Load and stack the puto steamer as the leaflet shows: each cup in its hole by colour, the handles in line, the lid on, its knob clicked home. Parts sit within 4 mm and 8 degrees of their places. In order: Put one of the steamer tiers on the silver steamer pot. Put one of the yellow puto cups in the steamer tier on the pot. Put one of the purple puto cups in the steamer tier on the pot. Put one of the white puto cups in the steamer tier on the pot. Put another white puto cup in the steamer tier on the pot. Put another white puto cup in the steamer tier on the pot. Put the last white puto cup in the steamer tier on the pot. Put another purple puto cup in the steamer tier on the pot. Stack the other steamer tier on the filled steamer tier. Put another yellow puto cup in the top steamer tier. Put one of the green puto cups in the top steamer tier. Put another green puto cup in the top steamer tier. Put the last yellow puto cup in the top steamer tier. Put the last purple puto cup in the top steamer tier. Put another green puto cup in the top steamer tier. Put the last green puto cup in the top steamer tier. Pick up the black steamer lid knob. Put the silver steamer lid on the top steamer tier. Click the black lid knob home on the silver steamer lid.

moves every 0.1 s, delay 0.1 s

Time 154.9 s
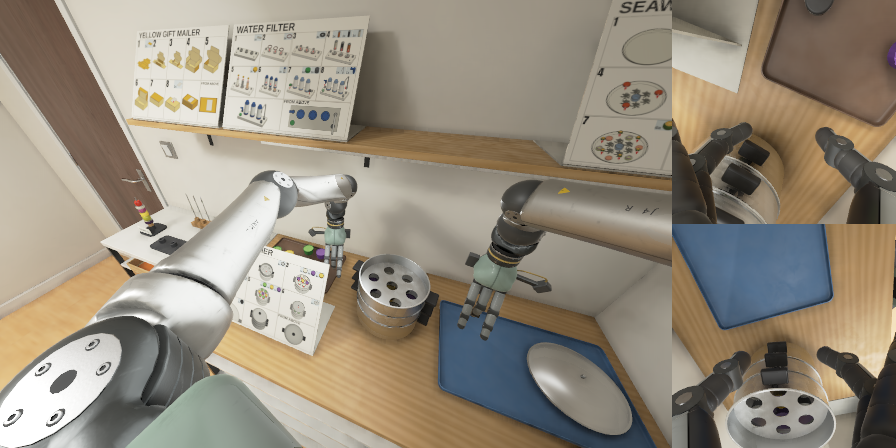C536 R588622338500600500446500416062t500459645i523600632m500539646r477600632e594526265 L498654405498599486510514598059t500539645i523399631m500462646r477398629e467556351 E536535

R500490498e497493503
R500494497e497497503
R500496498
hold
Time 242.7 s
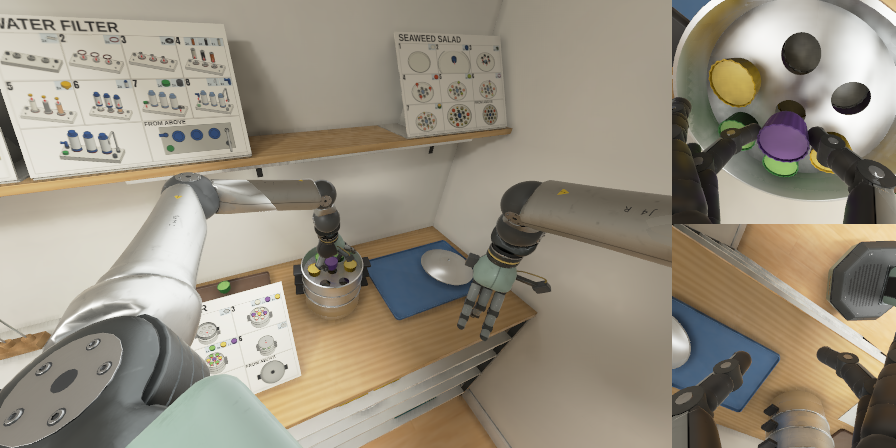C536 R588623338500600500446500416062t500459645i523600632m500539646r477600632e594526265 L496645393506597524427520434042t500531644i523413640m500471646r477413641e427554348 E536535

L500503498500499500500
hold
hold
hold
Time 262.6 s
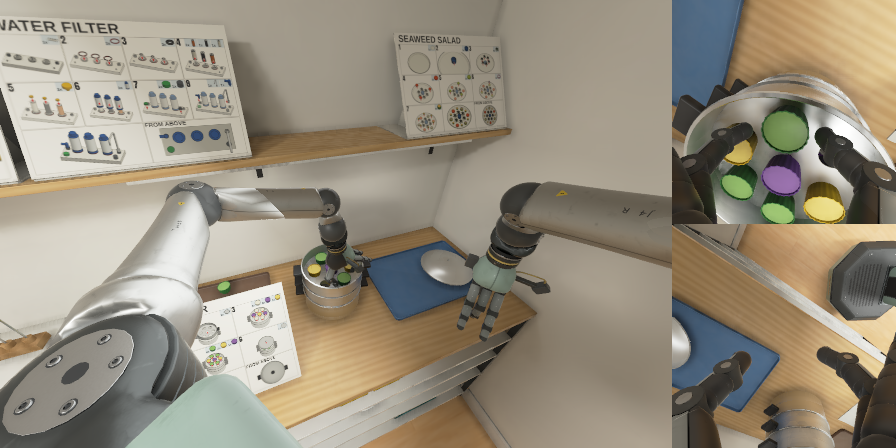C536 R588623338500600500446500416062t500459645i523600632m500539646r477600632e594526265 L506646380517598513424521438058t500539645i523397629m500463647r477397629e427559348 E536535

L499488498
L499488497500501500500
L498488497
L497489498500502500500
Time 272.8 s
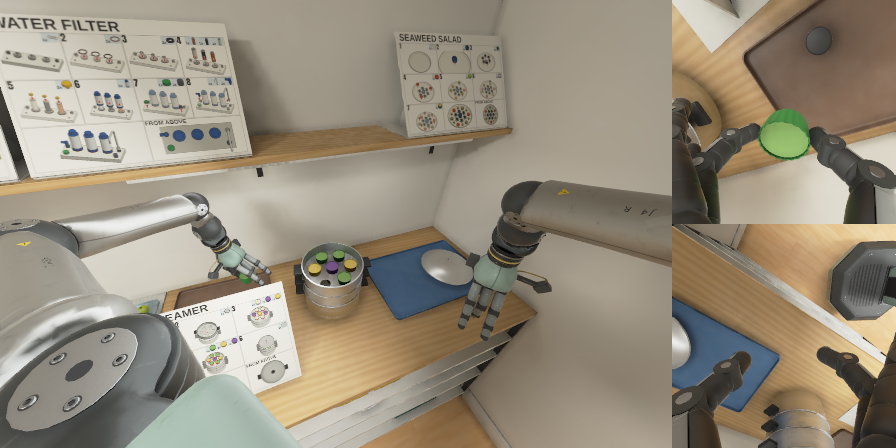C536 R589622338500600500446500416062t500459645i523600632m500539646r477600632e595526265 L422652385522597508406519528043t500531644i523413641m500471646r477413640e381558312 E536535

L532485490500498499500
L531485491
L531486491499499499500
L532486490
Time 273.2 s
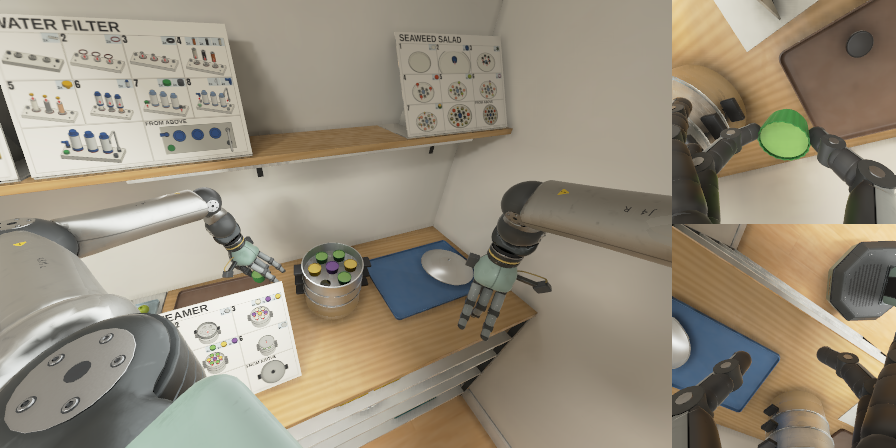C536 R589622338500600500446500416062t500459645i523600632m500539646r477600632e595526265 L436646381522597508405520526043t500531644i523413641m500471646r477413640e382558314 E536535

L532486491500499500500
L531486492500499500500
L531486493
L529486494
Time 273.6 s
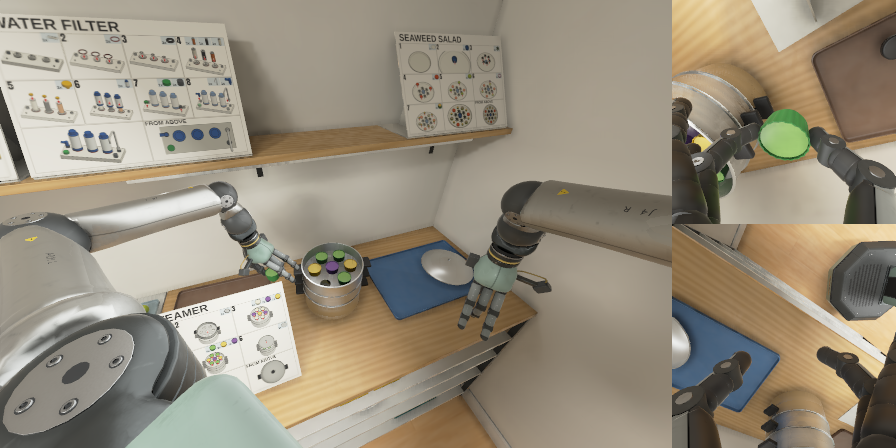C536 R589622338500600500446500416062t500459645i523600632m500539646r477600632e595526265 L449641378522597508405520525042t500531644i523413641m500471646r477413640e385558318 E536535

L528486497500501499500
L528487499
L528488499
L526490500500501500500
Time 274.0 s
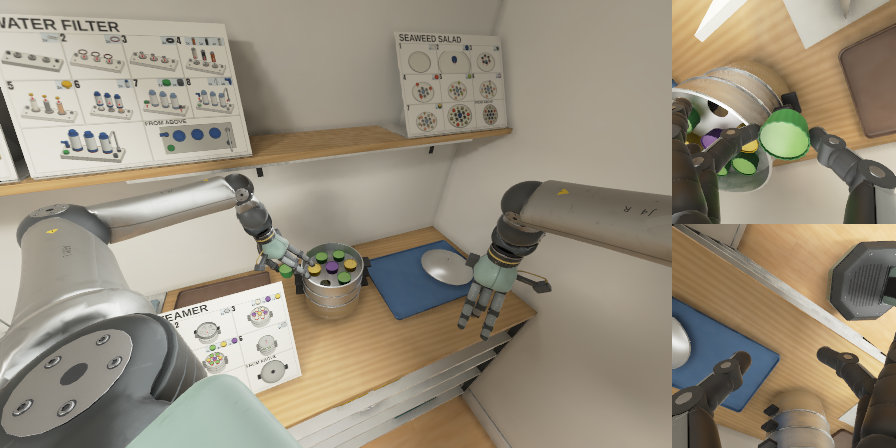C536 R589622338500600500446500416062t500459645i523600632m500539646r477600632e595526265 L463635378523597508406521526042t500531644i523413641m500471646r477413640e390557324 E536535

L525492500500502500500e515496516
L524494499e515495514
L524496498500501499500e515495513
L523499497500502500500
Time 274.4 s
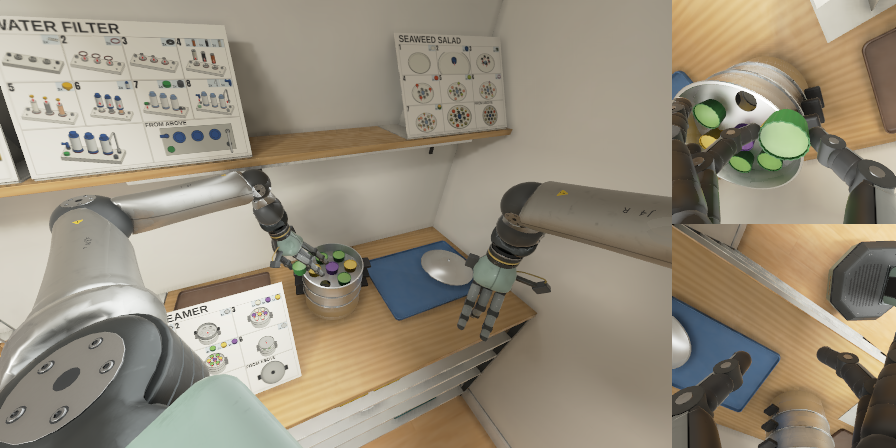C536 R589623338500600500446500416062t500459645i523600632m500539646r477600632e595526265 L472634378524597507406521527042t500531644i523413641m500471646r477413640e396556330 E536535

L522500498
L520503498500501500500
L518505498500501499500
L516506497
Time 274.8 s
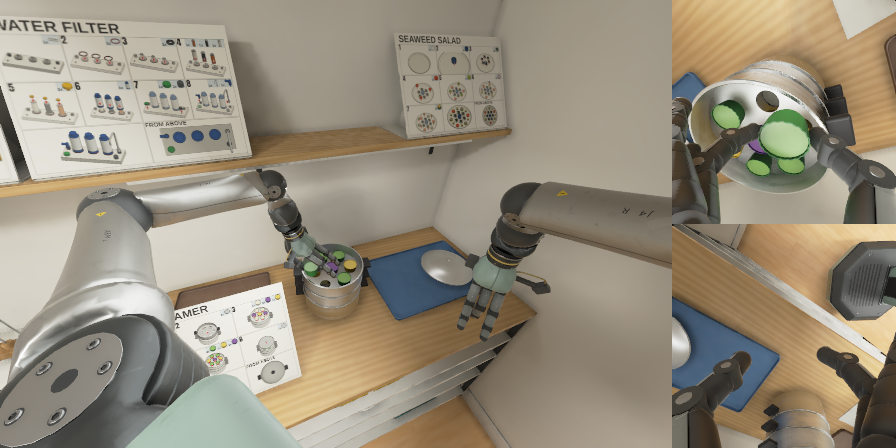C536 R588623338500600500446500416062t500459645i523600632m500539646r477600632e595526265 L481636378524597506407521529042t500531644i523413641m500471646r477413640e401556335 E536535

L514507496501501500500
L514508496501502500500
L512508497
L509509498500501500500
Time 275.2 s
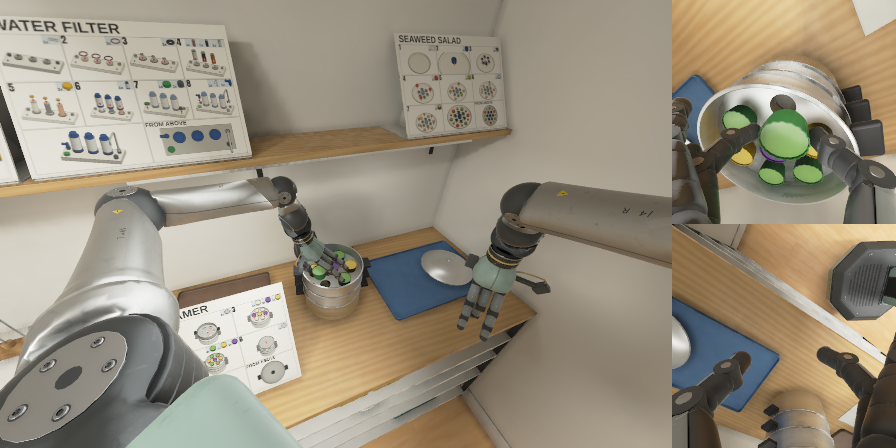C536 R588623338500600500446500416062t500459645i523600632m500539646r477600632e595526265 L486639377524597507407521531042t500531644i523413641m500471646r477413640e406557338 E536535

L507511498
L506510497500501500500
L504508496
L502506497
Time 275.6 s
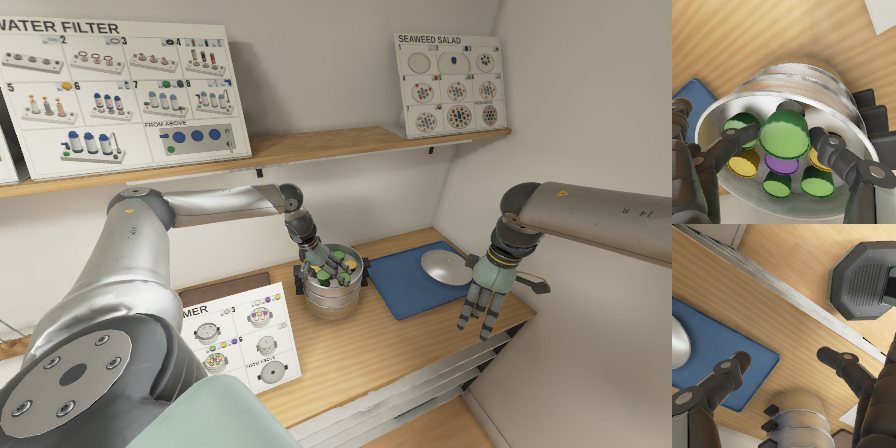C536 R588623338500600500446500416062t500459645i523600632m500539646r477600632e595526265 L489645377524597506408521532042t500531644i523413641m500471646r477413640e408558339 E536535

L501504498
L500502498
hold
hold
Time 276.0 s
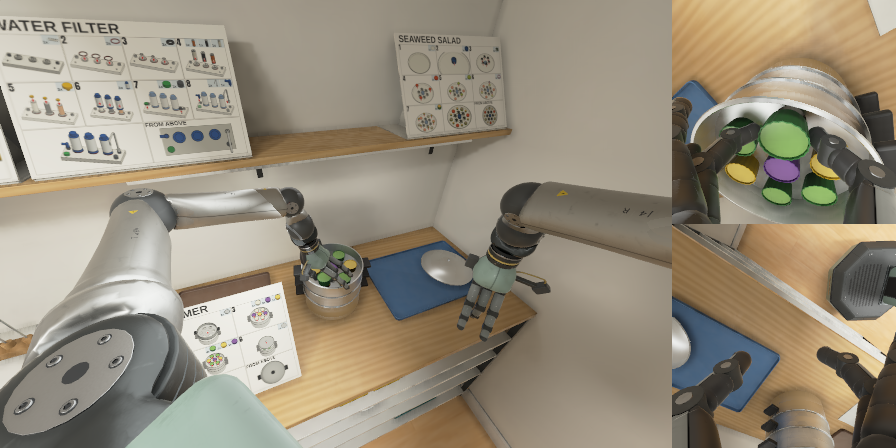C536 R588623338500600500446500416062t500459645i523600632m500539646r477600632e595526265 L489646377524597506408521532042t500531644i523413641m500471646r477413640e408559339 E536535

hold
L501499500
L501500502
L501501501
L500502500
L500503499
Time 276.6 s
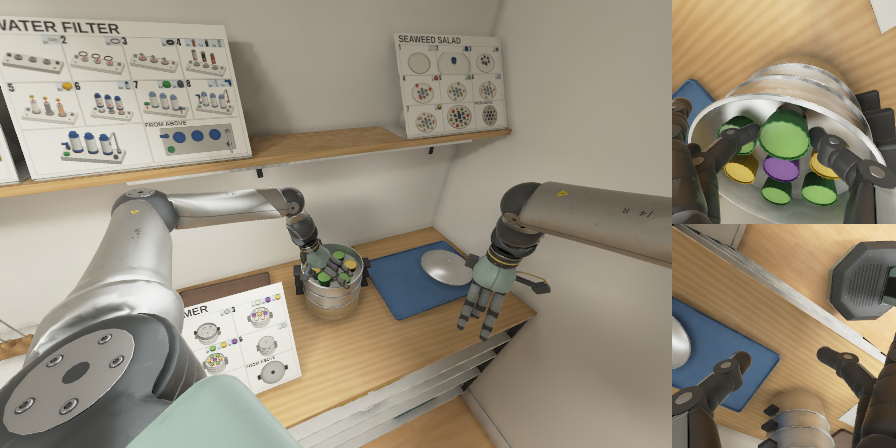C536 R588623338500600500446500416062t500459645i523600632m500539646r477600632e595526265 L489647378524597506408521532042t500531644i523413641m500471646r477413640e408559339 E536535

L500503498
L500502498
L500501499
hold
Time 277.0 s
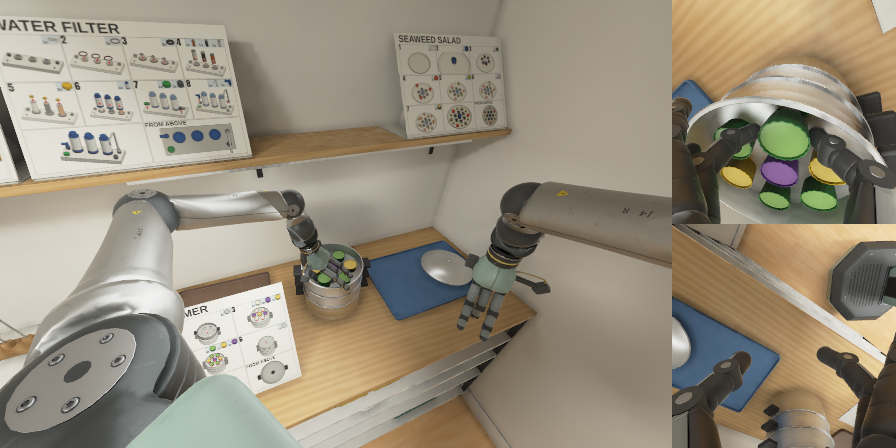C536 R588623338500600500446500416062t500459645i523600632m500539646r477600632e595526265 L489648378524597506408521532042t500531644i523413641m500471646r477413640e409559340 E536535

hold
L500499498
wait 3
Lt500498500m500503500
Lt500500501m500501500
Lt500501500m500499500
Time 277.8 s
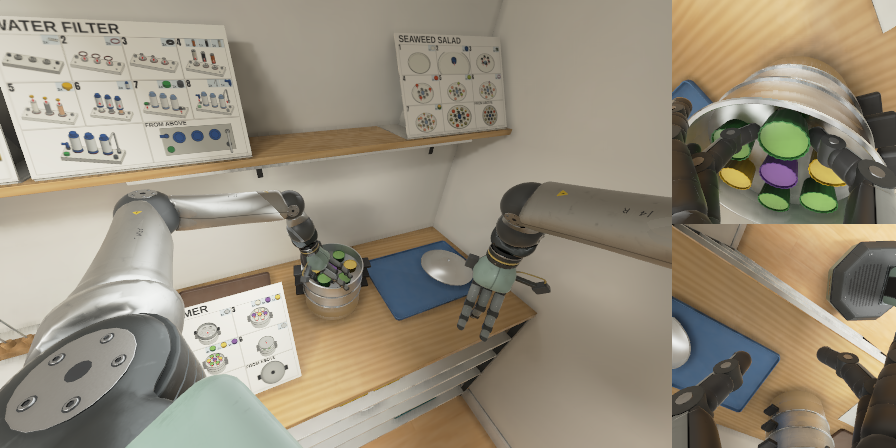C536 R588623338500600500446500416062t500459645i523600632m500539646r477600632e595526265 L489649378524597506408521532044t500532645i523413641m500471647r477413640e409559339 E536535

hold
Lt500501500m500499500
Lt500502500m500499500
Lt500504500m500496500
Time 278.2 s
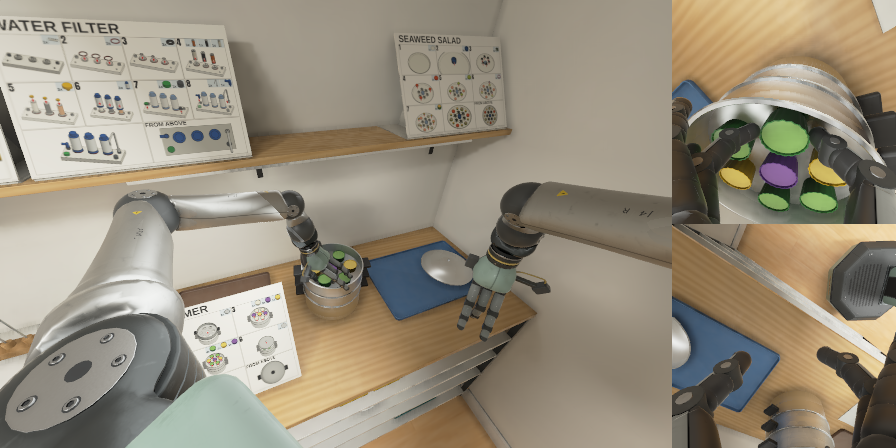C536 R588623338500600500446500416062t500459645i523600632m500539646r477600632e595526265 L489649378524597506408521532046t500533645i523413641m500469647r477413640e409559339 E536535

hold
Li500493496m500496500r500493496
Li500489493r500489493
Li500488492r500488492
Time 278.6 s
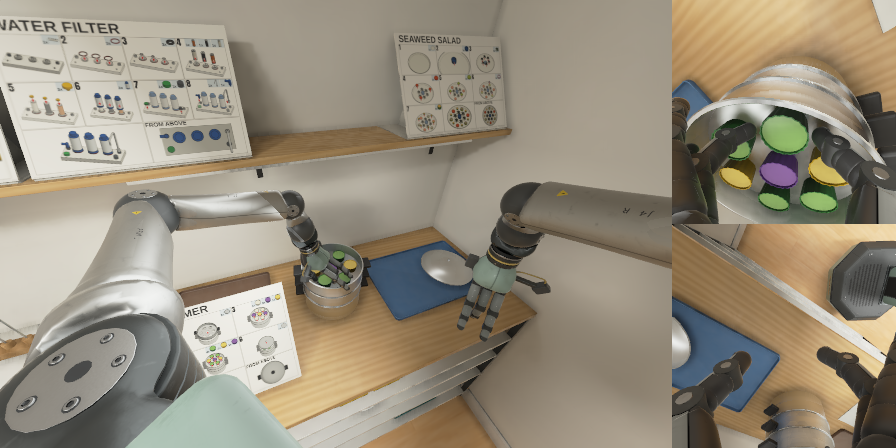C536 R588623338500600500446500416062t500459645i523600632m500539646r477600632e595526265 L489649378524597506408521532053t500536645i523408637m500466647r477408637e409559339 E536535

Lt500501500i500491493r500491493
Lr500494495
Li500497497
Li500498498
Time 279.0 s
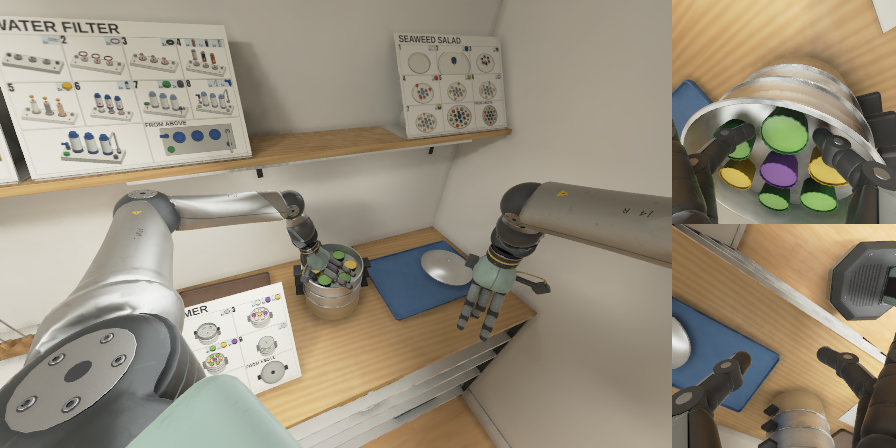C536 R588623338500600500446500416062t500459645i523600632m500539646r477600632e595526265 L489649378524597506408521532054t500537645i523400632m500465647r477398630e409559339 E536535

Li500498498r500499499
Li500496497
hold
Li500498498
hold
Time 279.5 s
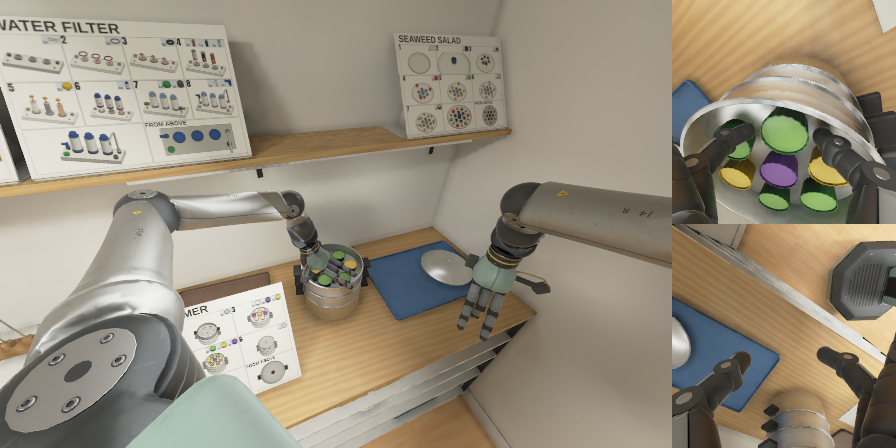C536 R588623338500600500446500416062t500459645i523600632m500539646r477600632e595526265 L489649378524597506408521532054t500537645i523397629m500465647r477398629e409559339 E536535

L500500498
hold
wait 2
L500497498
L500495498
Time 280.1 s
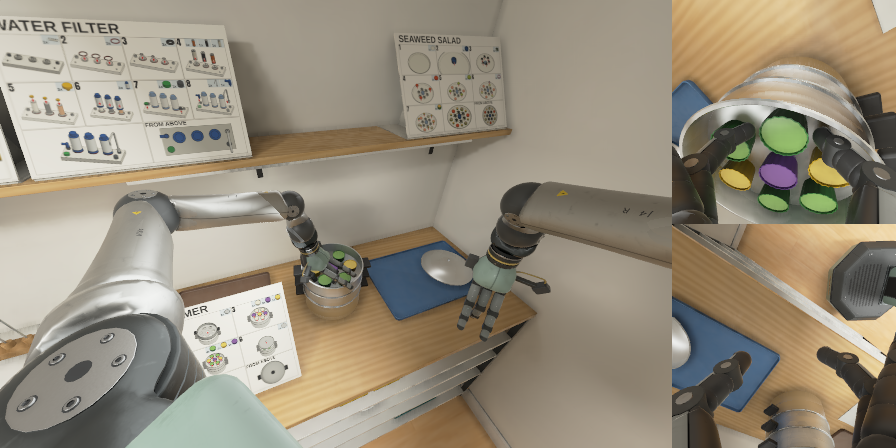C536 R588623338500600500446500416062t500459645i523600632m500539646r477600632e595526265 L489649378524597506408521532054t500537645i523397629m500465647r477398629e408560339 E536535

L500493498
L499491498
L499488499
L499486499
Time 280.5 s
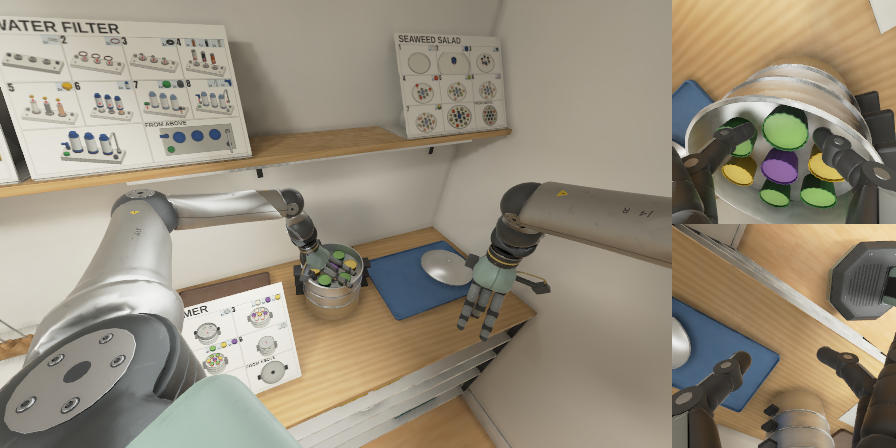C536 R588623338500600500446500416062t500459645i523600632m500539646r477600632e595526265 L489645378524597506408521532054t500537645i523397629m500465647r477398629e408559339 E536535

L497485499e499494499
L495486500e498493499
L492487502500499500500
L488488503
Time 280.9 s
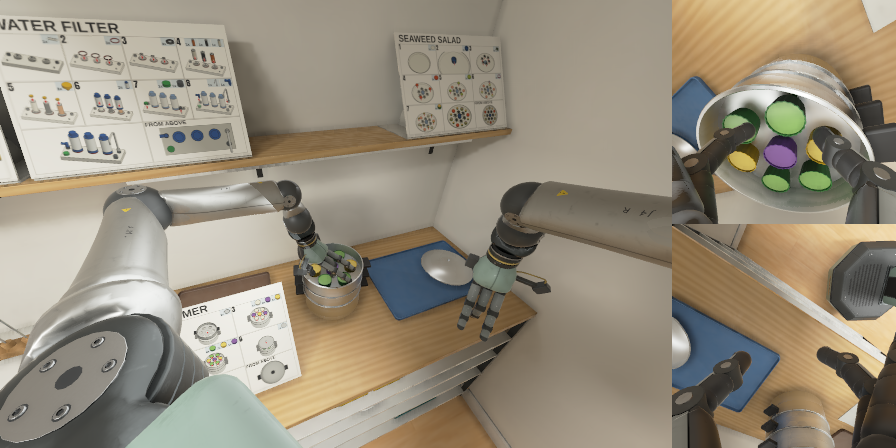C536 R588622338500600500446500416062t500459645i523600632m500539646r477600632e595526265 L487639378524597506408521532054t500537645i523397629m500465647r477398629e406556338 E536535

L484491503501498501500
L481494504501497501500
L477497505501497502500
L474499506501497502500
